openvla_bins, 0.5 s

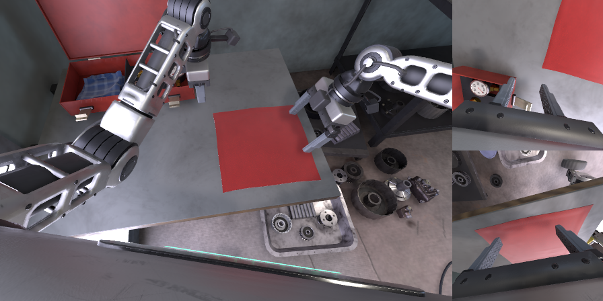R 194 -57 565, -42 50 76, 14 86 -49, 110. L -67 -163 577, -2 39 92, 14 91 -38, 52. Base. Head 8 60. Camera 496, 0 -50 -87

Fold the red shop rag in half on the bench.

128 128 128 128 128 128 255 150 142 132 119 130 129 120 128 128 128 128 128
